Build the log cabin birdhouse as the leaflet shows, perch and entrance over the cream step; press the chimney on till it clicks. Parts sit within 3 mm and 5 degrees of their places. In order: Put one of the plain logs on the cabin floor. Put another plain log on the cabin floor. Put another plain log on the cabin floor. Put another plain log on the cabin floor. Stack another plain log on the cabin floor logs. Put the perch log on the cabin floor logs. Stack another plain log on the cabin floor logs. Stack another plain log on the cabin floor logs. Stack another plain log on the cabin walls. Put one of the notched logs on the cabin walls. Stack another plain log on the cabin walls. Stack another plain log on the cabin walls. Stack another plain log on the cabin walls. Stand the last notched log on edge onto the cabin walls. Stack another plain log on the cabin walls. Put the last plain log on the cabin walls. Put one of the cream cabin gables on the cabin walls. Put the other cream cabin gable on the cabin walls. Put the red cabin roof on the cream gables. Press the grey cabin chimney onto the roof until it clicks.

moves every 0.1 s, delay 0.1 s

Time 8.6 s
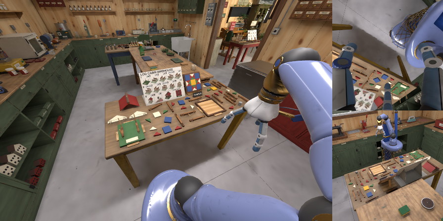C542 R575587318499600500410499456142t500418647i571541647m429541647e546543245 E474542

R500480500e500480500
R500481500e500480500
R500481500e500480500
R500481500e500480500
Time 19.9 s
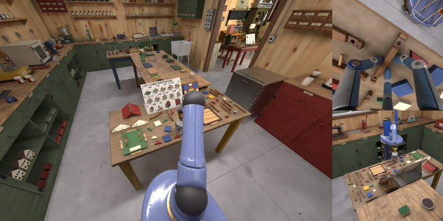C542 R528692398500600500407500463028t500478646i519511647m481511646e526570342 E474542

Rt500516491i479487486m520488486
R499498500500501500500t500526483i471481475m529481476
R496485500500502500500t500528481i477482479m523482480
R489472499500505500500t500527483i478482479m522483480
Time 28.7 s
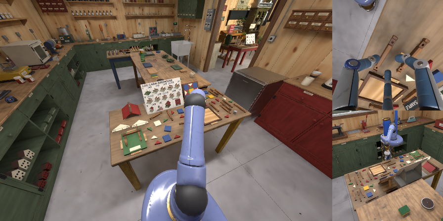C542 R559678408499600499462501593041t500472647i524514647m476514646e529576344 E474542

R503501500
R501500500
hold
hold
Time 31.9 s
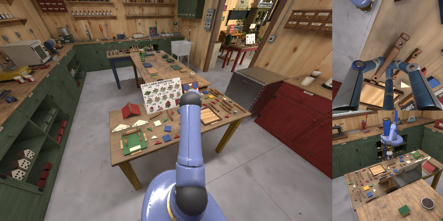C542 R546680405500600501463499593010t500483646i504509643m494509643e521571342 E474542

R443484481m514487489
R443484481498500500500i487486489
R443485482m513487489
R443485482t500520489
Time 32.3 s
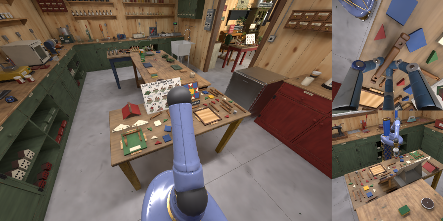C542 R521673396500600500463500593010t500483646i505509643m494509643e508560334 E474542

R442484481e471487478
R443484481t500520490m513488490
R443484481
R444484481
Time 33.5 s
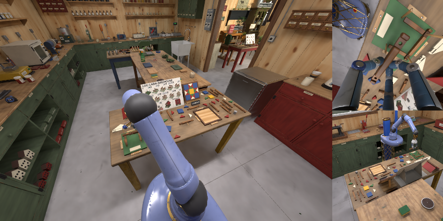C542 R447660372502600498463502593010t500482647i505509643m494509643e477555311 E474542

R477502492
R489501496499500501500
R495501498
hold
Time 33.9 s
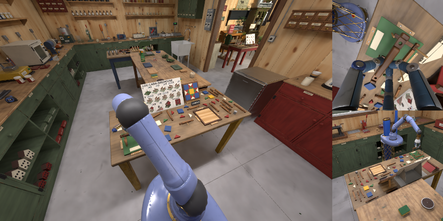C542 R435661368501600498463503593010t500482647i505509643m494509643e472558310 E474542

hold
R500499500
hold
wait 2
R502504498500499500500
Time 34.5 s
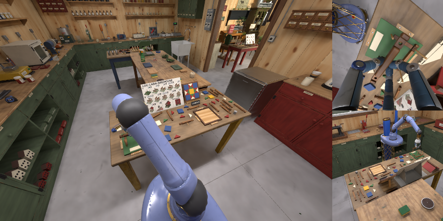C542 R434661368501600497463503593010t500482647i505509643m494509643e472558310 E474542

R504508495501498499500
R504510494
R503509495500499500500
R502509497500499500500
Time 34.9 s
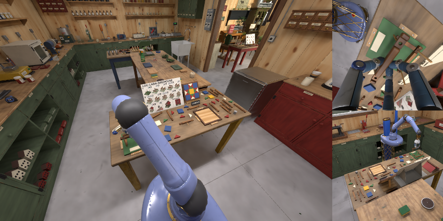C542 R436664366502600498461502592010t500482647i505509643m494509643e472558310 E474542

R501508500
R500508500
R500508500
hold
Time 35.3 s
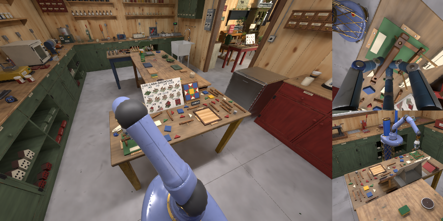C542 R436668366502600498460502592010t500482647i505509643m494509643e471559310 E474542

hold
hold
R500515500e492507502
R500530500
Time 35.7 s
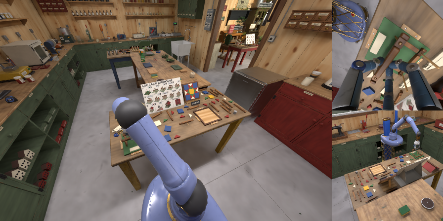C542 R436669366502600498460502592010t500482647i505509643m494509643e471559311 E474542

R500537500
R501536499
R500529499
R500520500
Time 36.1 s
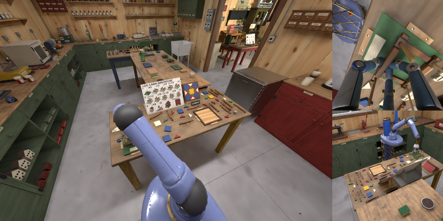C542 R436685365502600498461503592010t500482647i505509643m494509643e466567315 E474542

R500510500
R500503500
Rm512488490
Rt500520490i488487490
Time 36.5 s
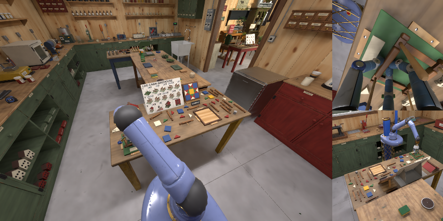C542 R436689366502600498460502592010t500483646i505509643m493509643e464569316 E474542

Rt500515493i491491493m509491493
Rt500505498i497496498m503497498
R500501500t500499500i501500500m499500500
R500501501t500499500i501500500m499500500
R500500501t500499500i502500500m499500500
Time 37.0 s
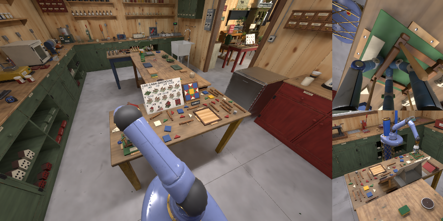C542 R436689366502600498460502592013t500481647i506510643m492510643e465569316 E474542

R500499501t500498500i502501500m498501500
R499497501t500495500i507503501m494502501
R500486501t500490499i514505502m488504502
R500473500t500493499i514503502m488504502
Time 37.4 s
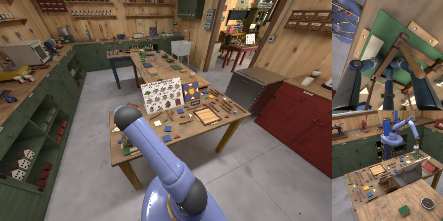C542 R436688366502600498460502592021t500476647i510512644m488511644e465569316 E474542

R500460499t500497500i510502502m491502502
R500452500i506501501m495501501
R501449500t500501500i503500501m497500501
R505451501499501499500
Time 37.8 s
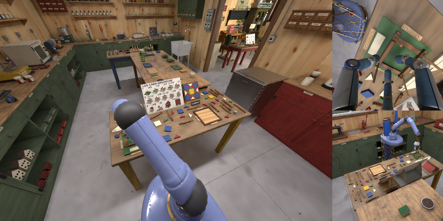C542 R436670366501600499460502592039t500471647i523514646m477514646e469561312 E474542

R525467502499506499500
R547485504500511500500
R560496505500514500500
R563502506500515500500
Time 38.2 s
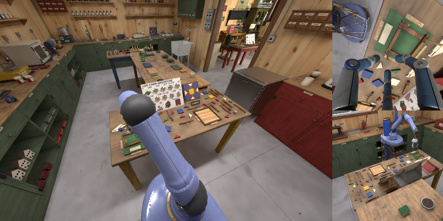C542 R449658367501600499471502596040t500472646i524514646m476514646e478552307 E474542

R564506506500515499500
R564507505500515499500
R563507505500515500500e517496505
R563507505500515500500
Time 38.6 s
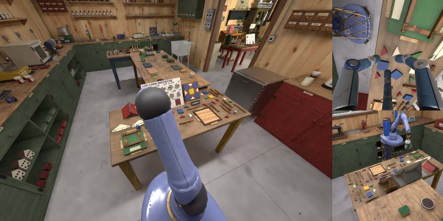C542 R477660369500600499493501600040t500472646i524514646m476514646e488547308 E474542

R564508505500515499500
R564508505500515499500
R564508505500515500500
R564508505500515500500
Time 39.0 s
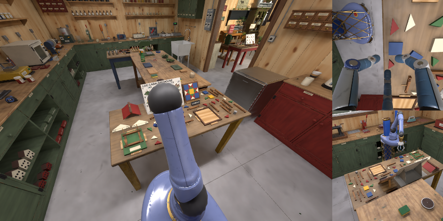C542 R505664371500600499516501599040t500472646i524514646m476514646e496546312 E474542

R564508505500515499500
R562507505500515499500
R563507505501515499500
R564508505501515499500
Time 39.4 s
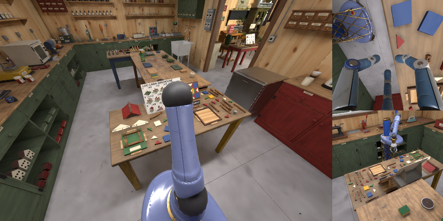C542 R532667374499600498538502592040t500472646i524514646m476514646e506549320 E474542

R563508505500515499500
R563508505500515500500
R563508505501515500500
R563507504501515499500e528520519
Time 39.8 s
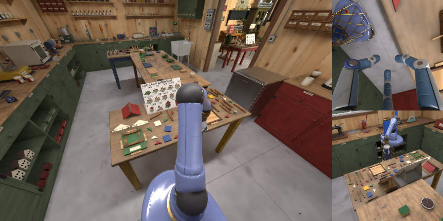C542 R560671376499600498558502581040t500472646i524514646m476514646e518555329 E474542

R563507504501515499500e529523518
R563508505501515499500
R564508505501515499500
R562508505501515499500
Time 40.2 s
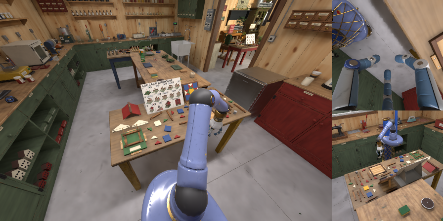C542 R587674378499600499575501566040t500472646i524514646m476514646e532565337 E474542

R561507505501514499500
R558507505501514499500
R547506504501511499500
R534504503501508499500
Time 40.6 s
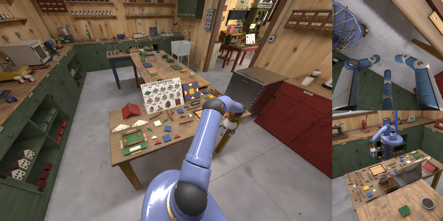C542 R613677380499600499587501548040t500472646i524514646m476514646e549579341 E474542

R518502502
R506501501501502499500
R500499501
hold
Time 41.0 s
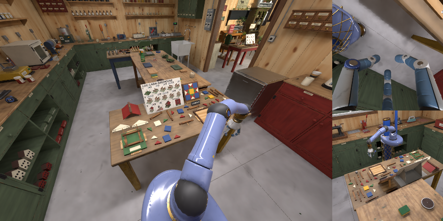C542 R620678380500600500590500543040t500472646i524514646m476514646e556586340 E474542

hold
hold
B501498500
B504493499
B509486499
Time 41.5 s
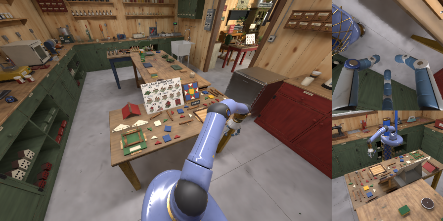C542 R620678381500600500590500543040t500472646i524514646m476514646e556585341 E474542

B513479498
B517472498
B522466497
B525460496
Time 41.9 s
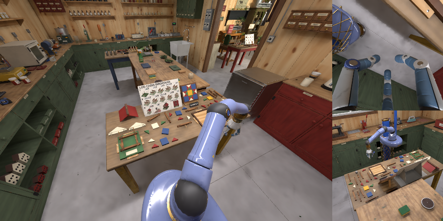C542 R620678381500600500590500543040t500472646i524514646m476514646e556585341 E474542

B529454496
B531450496
B533446496
B535443495
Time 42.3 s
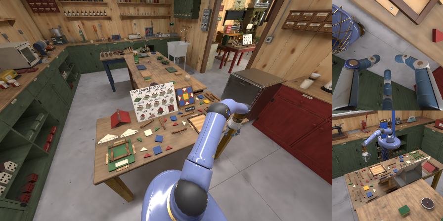C542 R620678380500600500590500543040t500472646i524514646m476514646e556585340 E474542

B537442495
B538440495
B537440495
B536442495
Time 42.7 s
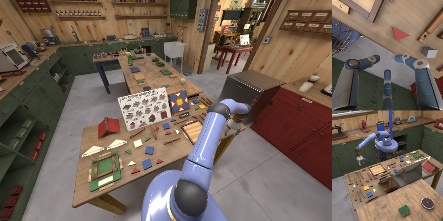C542 R620678381500600500590500543040t500472646i524514646m476514646e558585344 E474542

B535444495
B533447495
B530451496
B528454496
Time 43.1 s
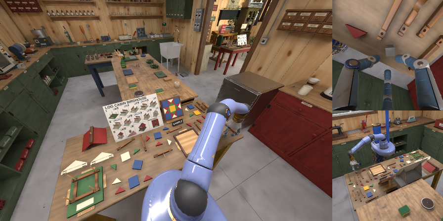C542 R620678380500600500590500543040t500472646i524514646m476514646e556585340 E474542

B525460497
B522466497
B517473497
B512480498
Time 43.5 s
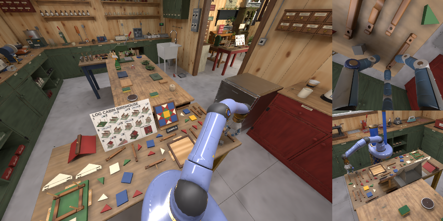C542 R620678380500600500590500543040t500472646i524514646m476514646e556585340 E474542

B508487499
hold
hold
hold
